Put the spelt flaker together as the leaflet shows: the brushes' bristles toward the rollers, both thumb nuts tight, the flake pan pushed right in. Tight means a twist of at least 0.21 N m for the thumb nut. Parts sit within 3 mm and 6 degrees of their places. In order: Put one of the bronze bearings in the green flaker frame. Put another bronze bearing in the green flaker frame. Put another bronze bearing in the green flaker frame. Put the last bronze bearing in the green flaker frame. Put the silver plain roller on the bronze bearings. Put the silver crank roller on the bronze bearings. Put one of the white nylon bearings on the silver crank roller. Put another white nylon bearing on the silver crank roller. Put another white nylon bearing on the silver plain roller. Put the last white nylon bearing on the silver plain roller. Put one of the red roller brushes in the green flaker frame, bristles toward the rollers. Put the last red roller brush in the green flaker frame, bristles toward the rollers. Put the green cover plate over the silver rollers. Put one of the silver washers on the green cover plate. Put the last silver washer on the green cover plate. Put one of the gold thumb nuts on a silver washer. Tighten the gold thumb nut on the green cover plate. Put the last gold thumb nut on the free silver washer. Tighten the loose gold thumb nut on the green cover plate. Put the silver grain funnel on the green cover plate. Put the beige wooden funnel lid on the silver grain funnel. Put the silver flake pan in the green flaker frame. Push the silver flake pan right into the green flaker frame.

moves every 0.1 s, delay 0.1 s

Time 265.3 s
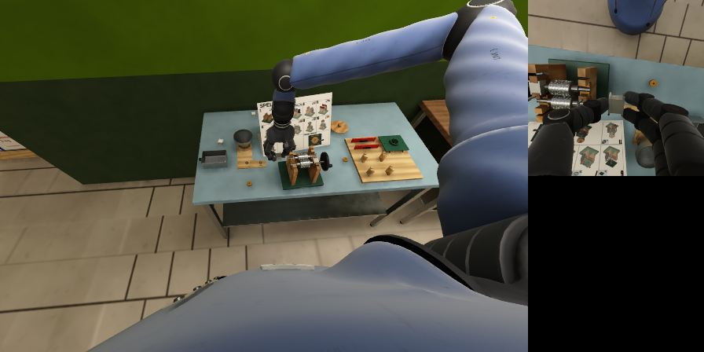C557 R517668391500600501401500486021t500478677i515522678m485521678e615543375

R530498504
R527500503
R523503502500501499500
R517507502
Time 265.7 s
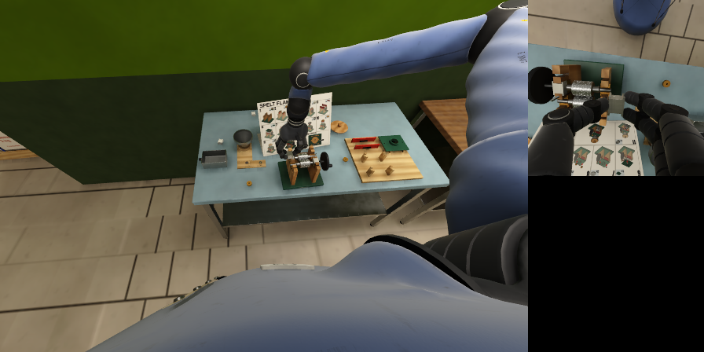C557 R530668393500600500401500487021t500478677i515522678m485521678e626543369

R512510501e508504495
R508513500
R505514500
R503514499
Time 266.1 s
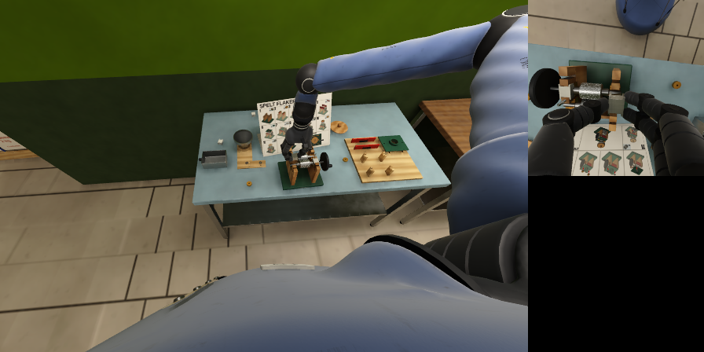C557 R535674394500600500401500487021t500478677i515522678m485521678e630545367

R501512499
R500510499
R499508499
R499506498
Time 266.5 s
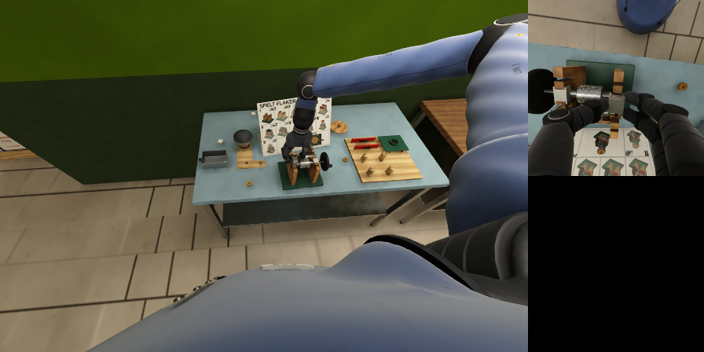C557 R536679394500600500401500487021t500478677i515522678m485521678e630549366

R499504498
hold
hold
hold
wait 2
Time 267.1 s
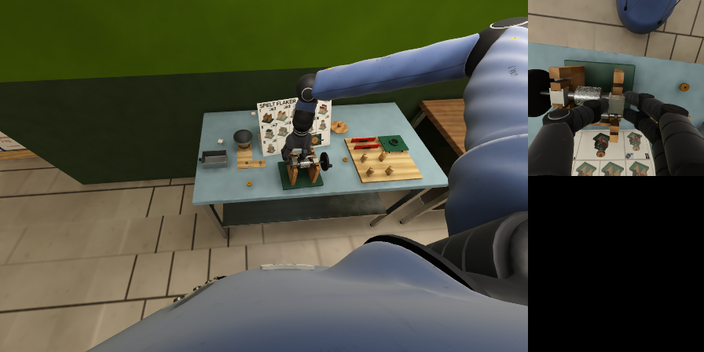C557 R536681394500600500401500487021t500478677i515522678m485521678e629550367

R499498499
hold
hold
R499498499
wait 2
R498499499
R498500499500499499500
R498500499
R498499499500500499500
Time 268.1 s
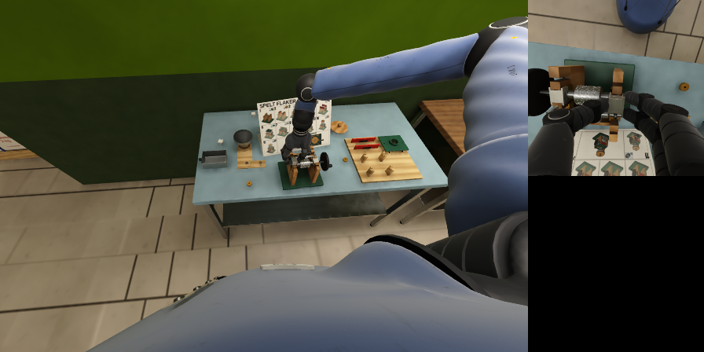C557 R536681394501600500401501487021t500478677i515522678m485521678e629550367

hold
R499499499
hold
hold
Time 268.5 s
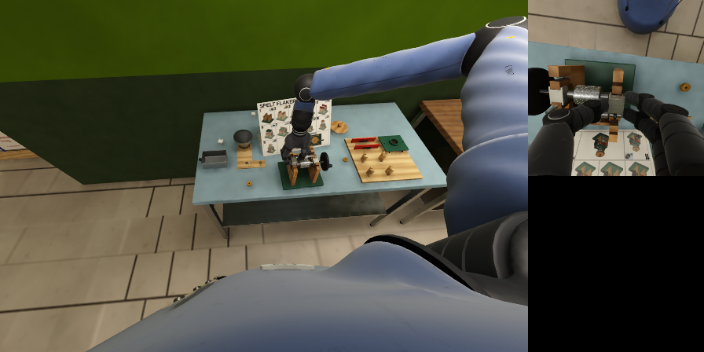C557 R536682394502600500401502487021t500478677i515522678m485521678e628550368

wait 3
R499499498
R499500498
R499501499
hold
R499500499
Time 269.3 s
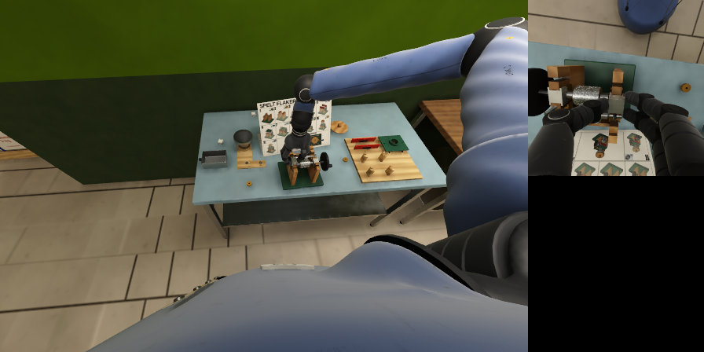C557 R536682394502600500401502487021t500478677i515522678m485521678e628551368

R499500498
R499500498
R499500499
R499501499
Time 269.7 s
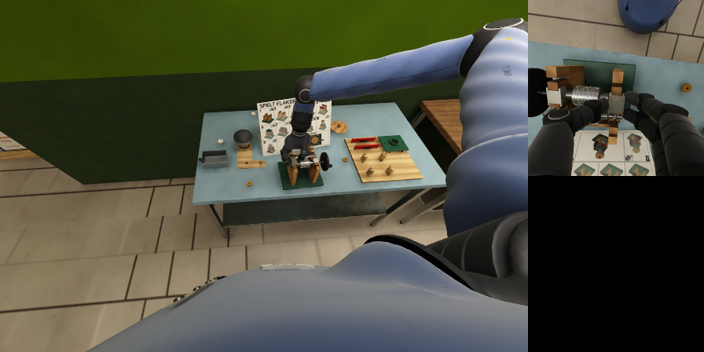C557 R535683394502600500401502487021t500478677i515522678m485521678e628551368

hold
R499500498
R499500498
R499500499
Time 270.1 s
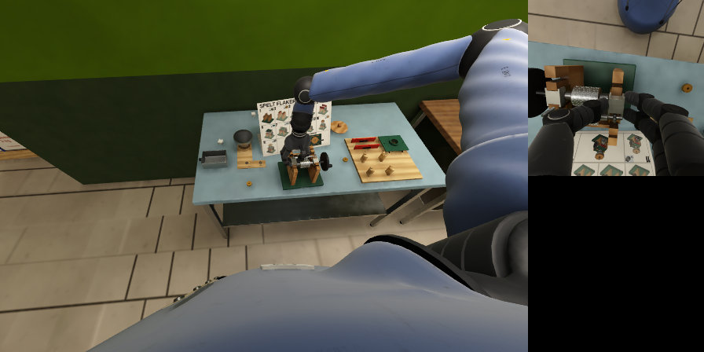C557 R535684394502600500401502487021t500478677i515522678m485521678e627551368

R500501499
hold
hold
R499499498
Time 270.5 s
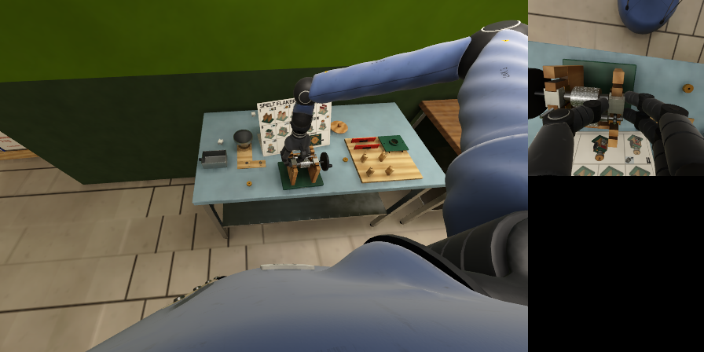C557 R536684394502600500401502487021t500478677i515522678m485521678e627552368

hold
hold
R499498499t500505498i500496499m500495498
R499497499t500502500i500499500m500498500e498497501
Rt500499500i500501500m500501500
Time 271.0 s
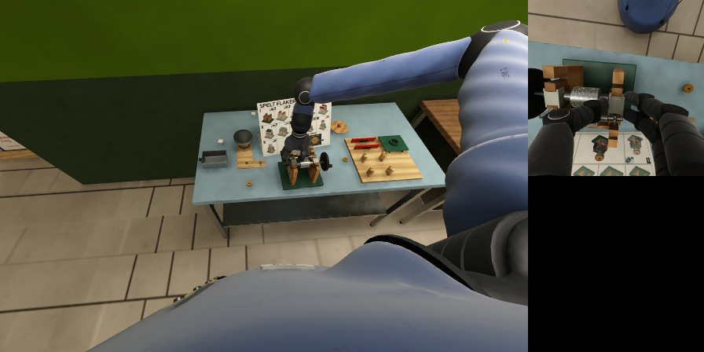C557 R536684394502600500401502487021t500478677i515522678m485521678e627552368

Rt500498500i500502500m500502500
Rt500497500i500503500m500503500
hold
Rt500498500i500501500m500502500
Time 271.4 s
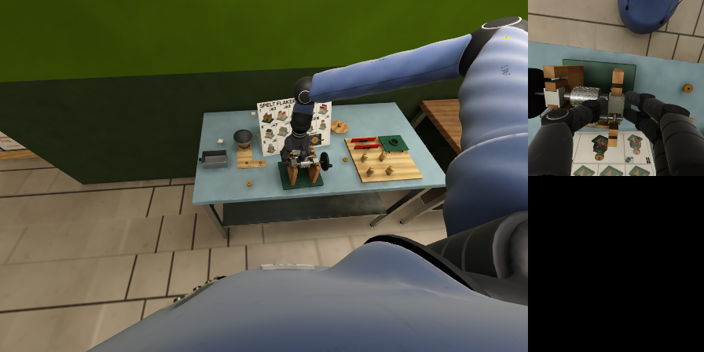C557 R536684394502600500401502487025t500476677i515524678m485523678e627551368

hold
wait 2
R499495498
R499490498
R499485499
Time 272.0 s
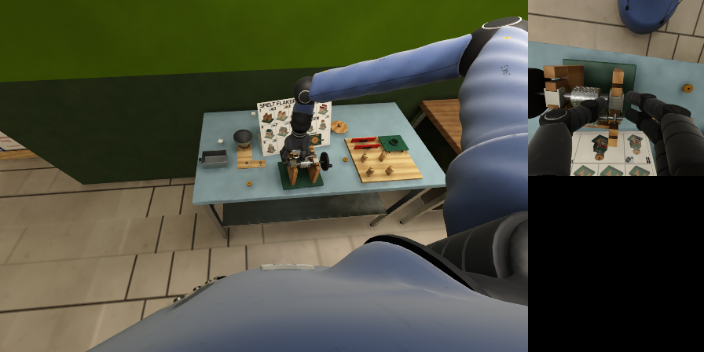C557 R536683394502600500401502487029t500474677i515525678m485525678e627550368

R499482499
R498477498
R498473498
R496471499
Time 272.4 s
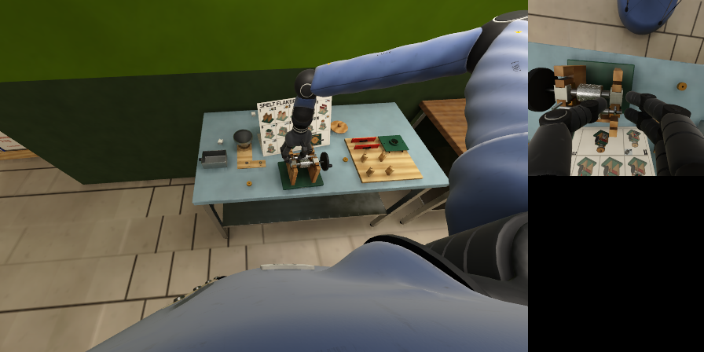C557 R535676394501600500401501487029t500474677i515525678m485525678e629547367

R492472501t500499500i500501500m500501500e495485502
R479480504500502499500
R466490505500503499500t500498500i500502500m500502500
R458496507500503499500e457490522
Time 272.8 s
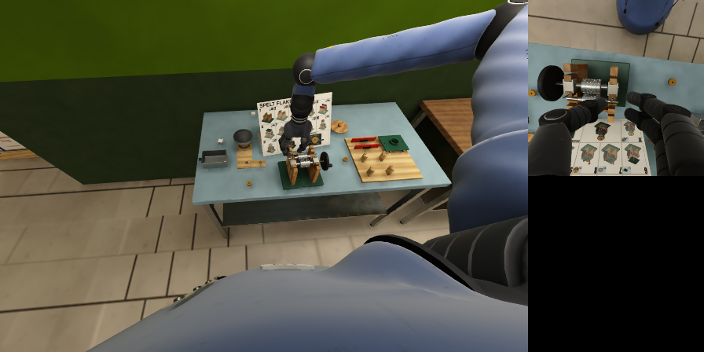C557 R531665395502600501401502488030t500473677i515525678m485526678e626540369

R456498508500503499500t500498500i500502500m500502500e452483522
R455498508500504499500e453490520
R457500506500504499500e460502516
R457501506500504500500i500501500e459506515
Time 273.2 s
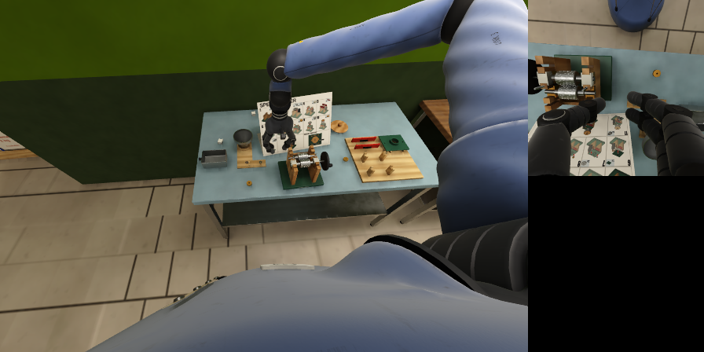C557 R514664399504600500400504493034t500471677i515527678m485527678e607535378

R457504506500505500500t500499500i500501500m500501500e461509513
R456503508501505500500e460508512
R456507506501505500500t500498500i500501500m500502500e461511510
R454502507501505501500i500501500e460507509
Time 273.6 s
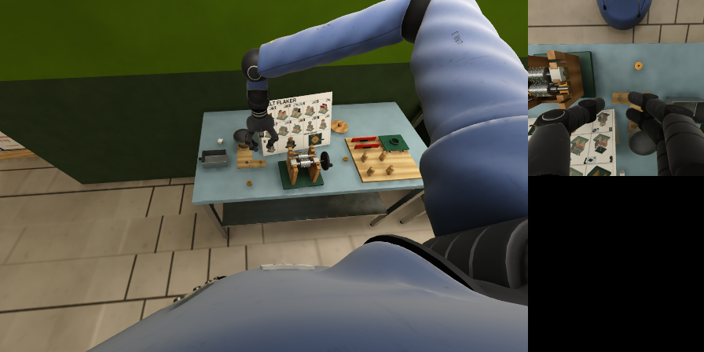C557 R495666403504600499400504500036t500470677i515528678m485528678e588538384

R456505505500504500500i500502500e460507508
R457502507501504500500e454493506
R458506506501505500500t500499500m500501500e453496504
R459503506501505501500e460501502
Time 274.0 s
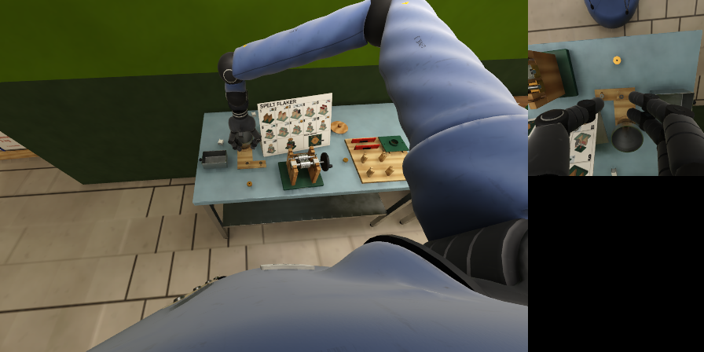C557 R476670406504600499400504507039t500469677i515530678m485530678e569539388

R464503505501504501500i500501500m500501500
R469502504500503501500
R473502504500503500500
R477503503
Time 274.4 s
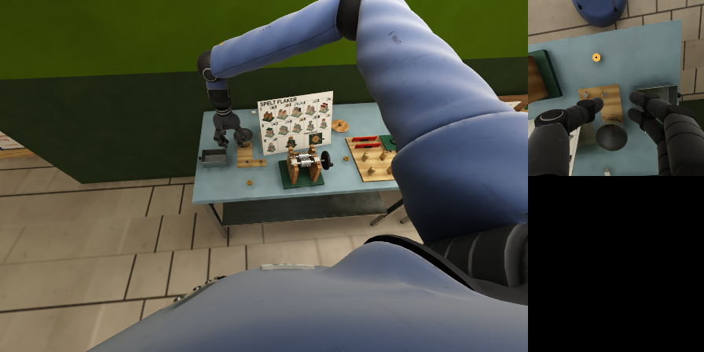C557 R461669409504600499401504513040t500468677i515531678m485531678e554538389

R481501502501502500500t500499500m500501500
R486500501
R490500500501501501500
R494500499
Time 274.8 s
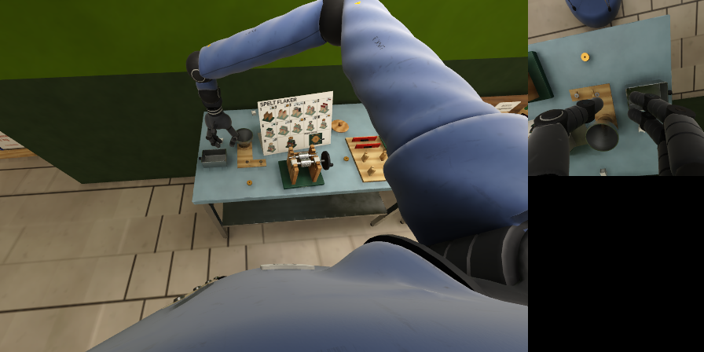C557 R453670411504600499401504516041t500467677i515531678m485531679e546540388

hold
R499499499500500500500
hold
hold
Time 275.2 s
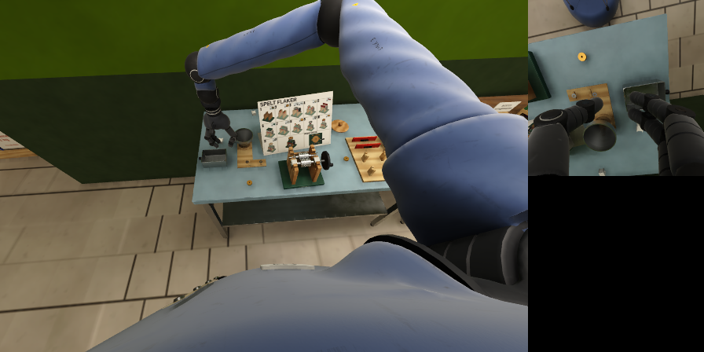C557 R452670411503600499401503517042t500467677i515531678m485531679e545541388

B504500500
B510500500
B517500500
B524500500
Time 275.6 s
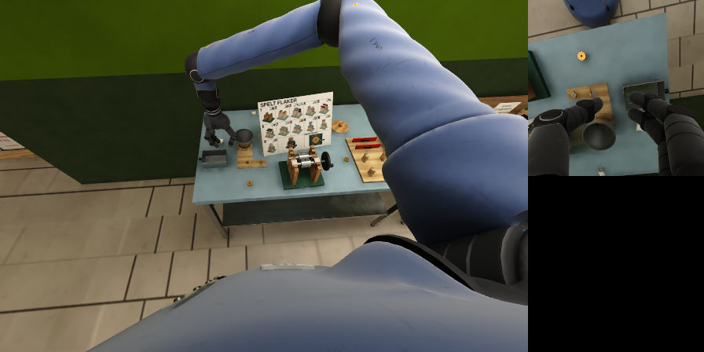C557 R451670412503600500401503517042t500467677i515531678m485531679e545541390

B530500499
B536500499
B539500500
B541500500
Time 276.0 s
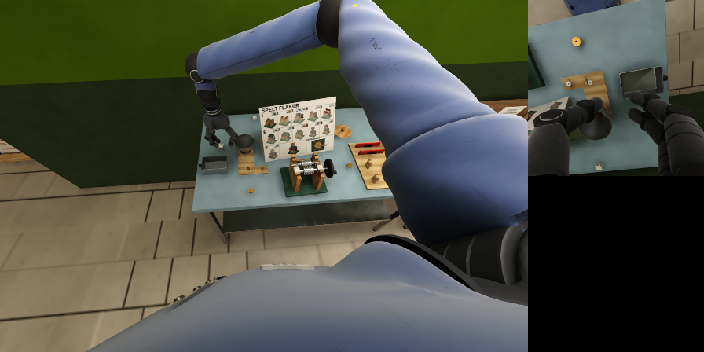C557 R451671412503600499401503517042t500467677i515531678m485531679e545541389

B542500500
B542500500
B540500500
B537500500
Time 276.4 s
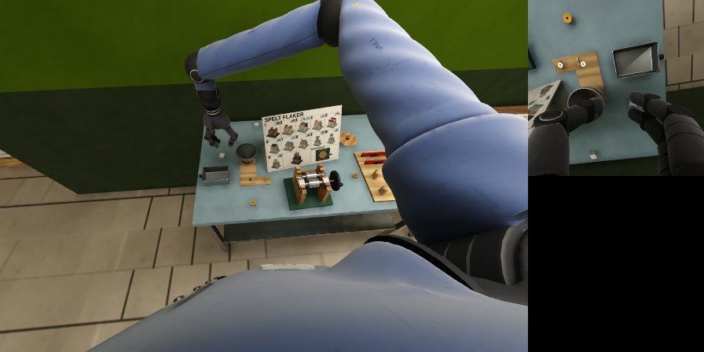C557 R452670411503600499401503517042t500467677i515531678m485531679e545541388

B532500500
B527500499
B521500499
B513500500
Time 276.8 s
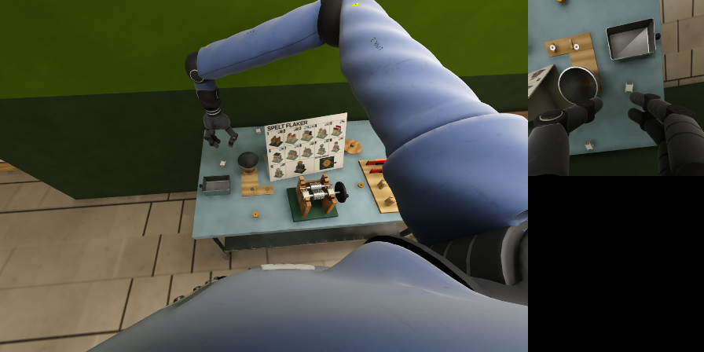C557 R452670410503600499401504517042t500467677i515531678m485531679e546541388

B506500501
hold
hold
hold
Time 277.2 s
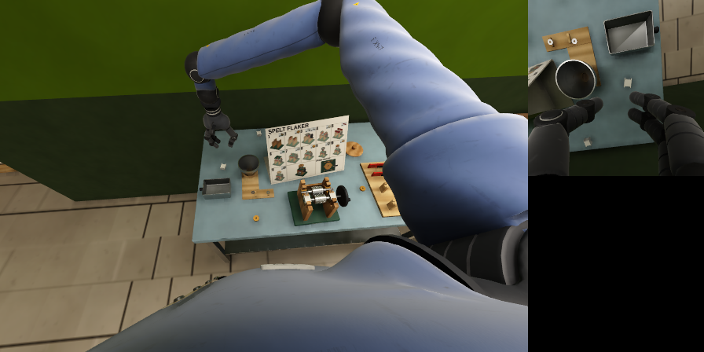C557 R452670410503600499401503517042t500467677i515531678m485531679e546540388

hold
R497503500
R495506500
R494510500
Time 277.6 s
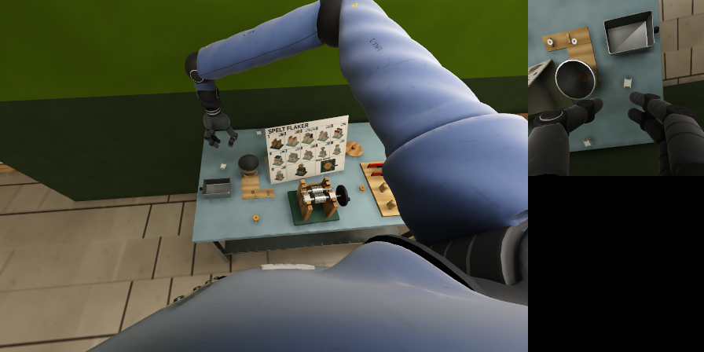C557 R451671411503600499401503517042t500467677i515531678m485531679e545541389

R492513500
R490517500
R488522501
R487526500
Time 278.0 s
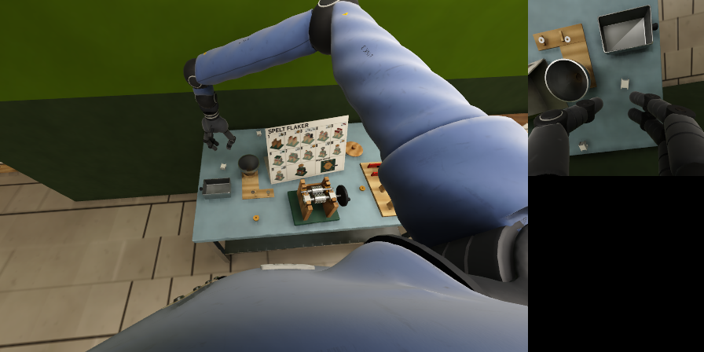C557 R448677412504600499401504517042t500467677i515531678m485531679e540546388

R487529501e479521497
R490531500
R494531499
R498530498
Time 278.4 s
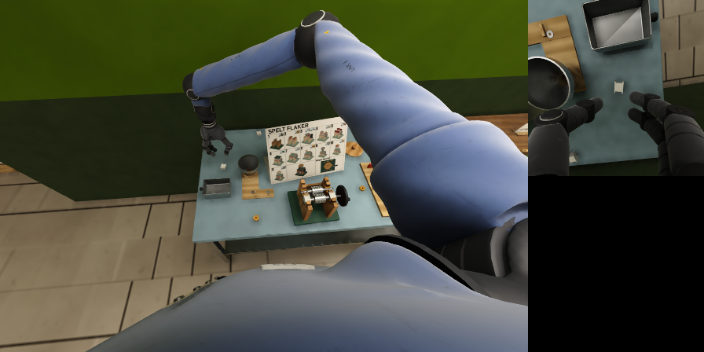C557 R443690413504600499401504517042t500467677i515531678m485532679e533555387

R499527498
R500522499
R499517499
R499512499e494509498
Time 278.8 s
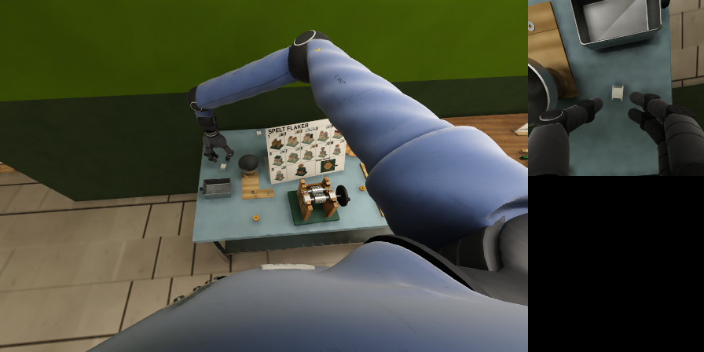C557 R443702413504600499401504517042t500467677i515531678m485532679e531563386

R499508499e495505498
R500503499
hold
hold
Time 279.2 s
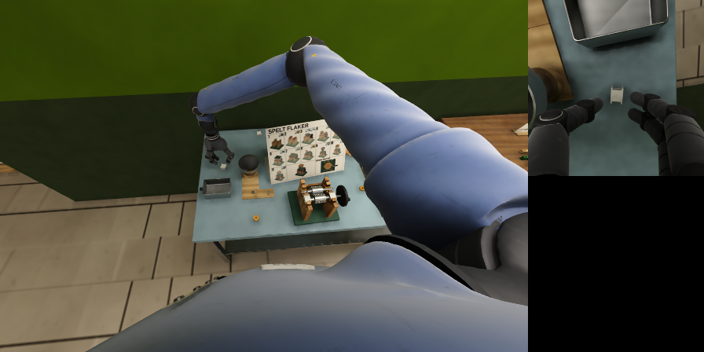C557 R443707413504600499401504517042t500467677i515531678m485532679e529566385

R499499499
hold
R499501499
R499504498t500501500i500499500m500498500
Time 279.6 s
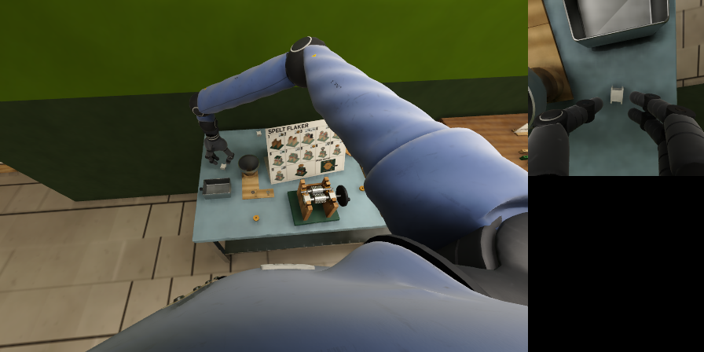C557 R443707413503600499401503517042t500467677i515531678m485532679e529566385

R499507498
R499509498t500502500
R499511498i500498500
R499512498
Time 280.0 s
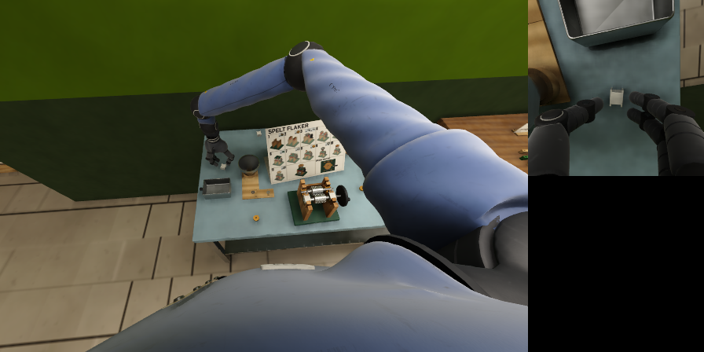C557 R443711413503600499401504517039t500468677i515530678m485530678e529568385

R500510498i500499500
R500508498
R500507498
R499506499
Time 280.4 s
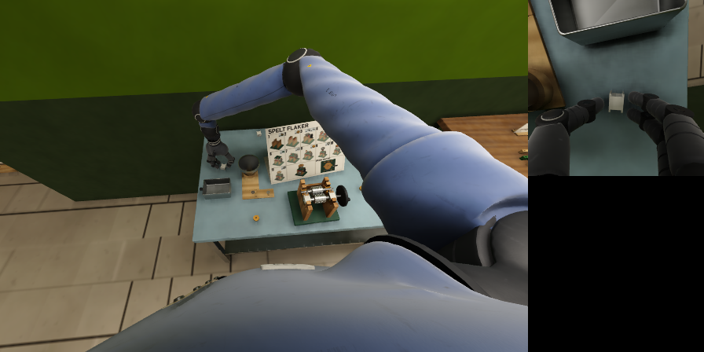C557 R443716412503600499401504517038t500469677i515529678m485530678e528572384

R499504499
R499502499
hold
hold
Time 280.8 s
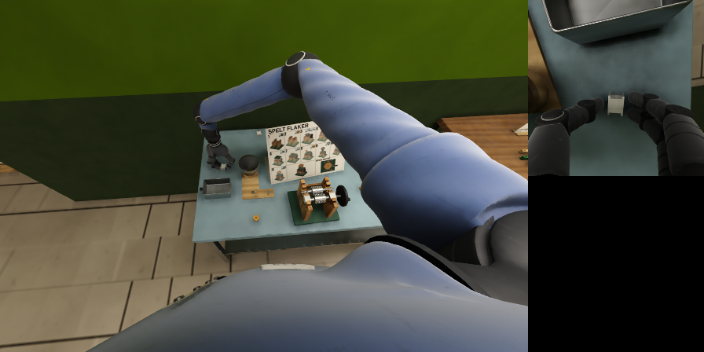C557 R443718412503600499401504517038t500469677i515529678m485530678e527574383

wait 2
Rt500505500i500496500m500495500
Rt500506500i500495500m500494500
Rt500506500i500495500m500494500
Rt500506500i500495500m500494500
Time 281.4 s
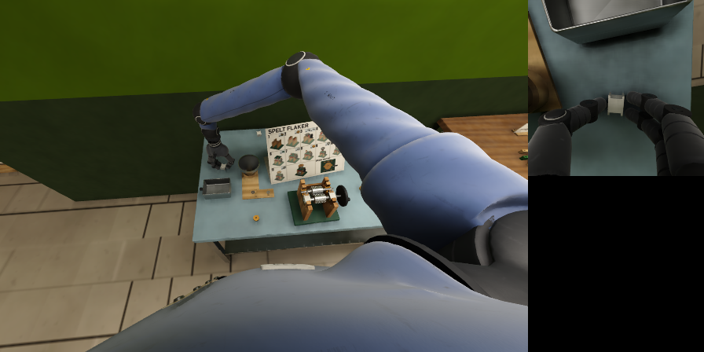C557 R443718412503600499401503517029t500474677i515526678m485525678e527574383

Rt500506500i500495500m500494500
Rt500506500i500495500m500494500
Rt500502499i500499499m500498499
Rt500505498i500497499m500496498
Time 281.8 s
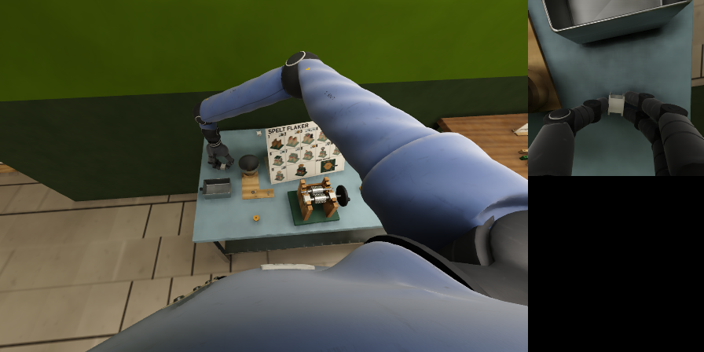C557 R443718412503600499401503517022t500478678i515522679m485522679e527574383

Rt500508496i500495498m500494497
hold
Ri500494498m500493498
Rt500507498
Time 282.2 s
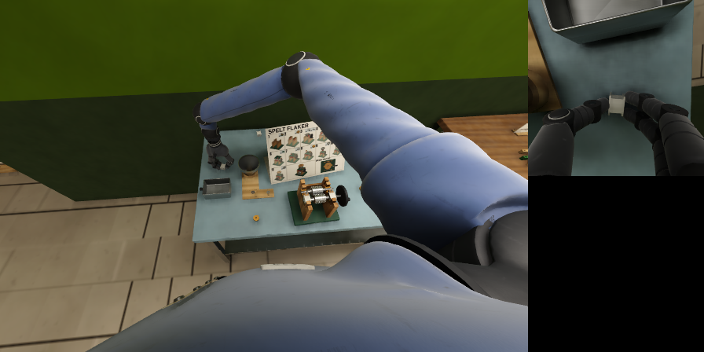C557 R443718412503600499401503517021t500479676i515522678m485522678e527574383

hold
hold
R500496498
R500492499
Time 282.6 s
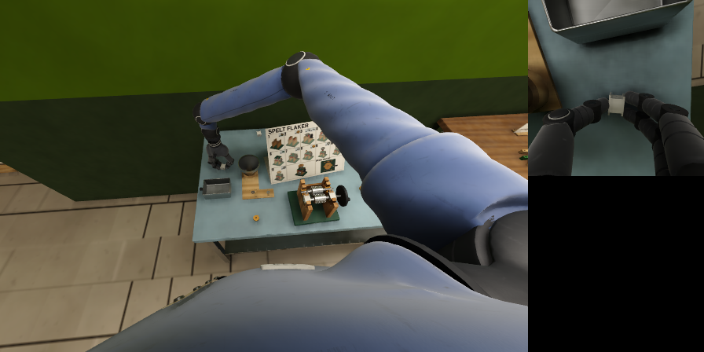C557 R443718412503600499401503517021t500478677i515522678m485521678e527574383

R500487499
R499484499e500490502
R499480499e500487502
R499475499e502486502
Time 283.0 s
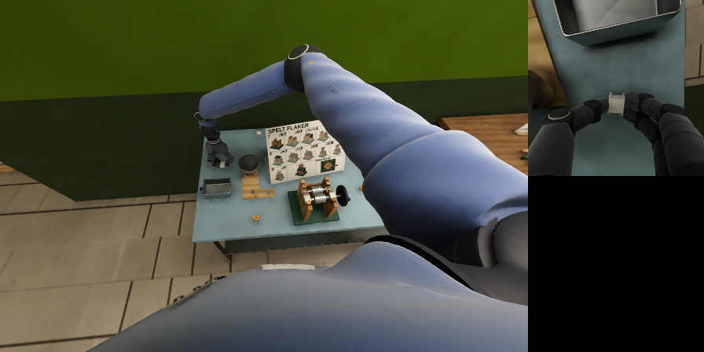C557 R443712412503600500401503517021t500478677i515522678m485521678e528570384

R500470499e504484503
R501470497e505483503
R503467495500499500500
R506466489
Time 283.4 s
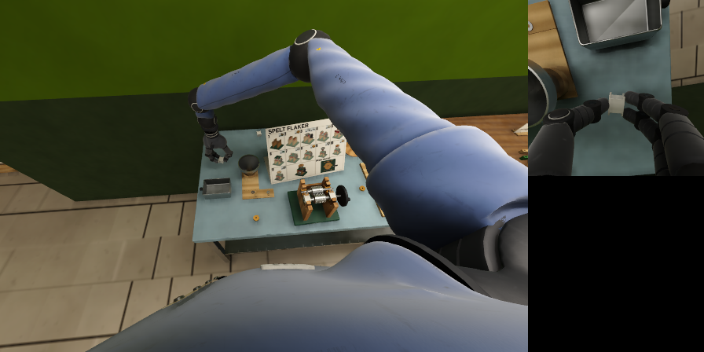C557 R443700412503600500401503517021t500478677i515522678m485521678e531562386

R510467480500498500500
R514468473499497499500
R517470470499496499500e520478503
R517469469499496500500
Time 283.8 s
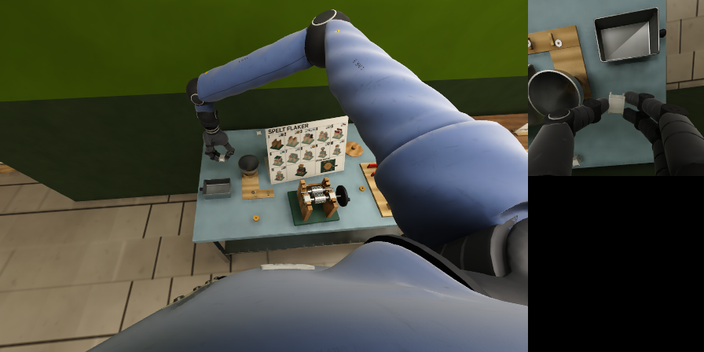C557 R448687403503600500401503513021t500478677i515522678m485521678e540553388

R517469470499496499500
R518471470499496499500
R519473471499496499500
R522477471499496499500e522484500
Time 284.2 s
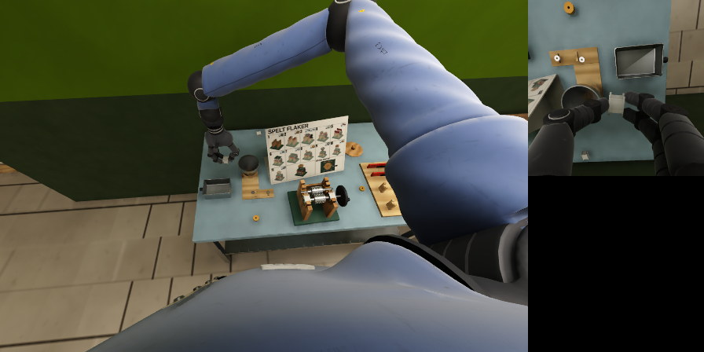C557 R456674391503600501400503507021t500478677i515522678m485521678e550544389

R529483474499496500500e528486499
R535489476499496500500
R539493479499496500500
R541496481499496500500
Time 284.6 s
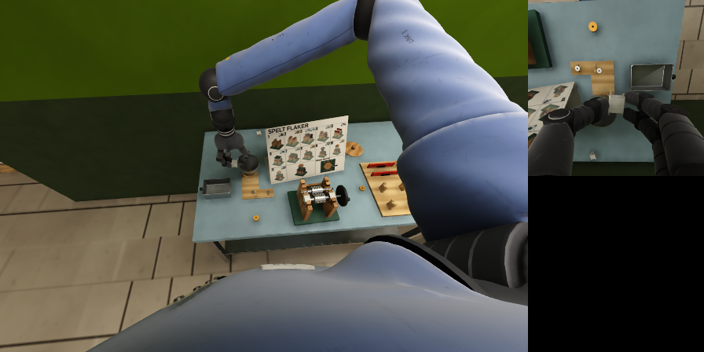C557 R469667380502600501400502501021t500478677i515522678m485521678e563537389

R541496481499496499500
R540496480499496499500e537495494
R539496481500495500500e539495492
R540496481500495500500e542497491
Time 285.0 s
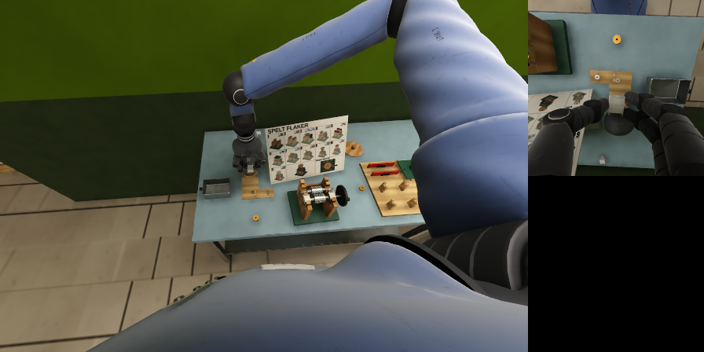C557 R487666372502600501400502494021t500478677i515522678m485521678e579535386

R541496480499496500500e542498489
R541497481499496500500
R541498483499496500500
R541496487500497499500
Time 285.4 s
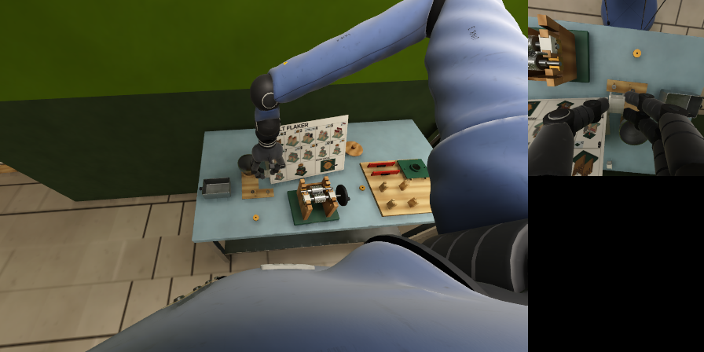C557 R505664364501600501401501487021t500478677i515522678m485521678e597533382

R543498491e545498482
R543498494e548498479
R543498496e550500476
R544499496e550501473
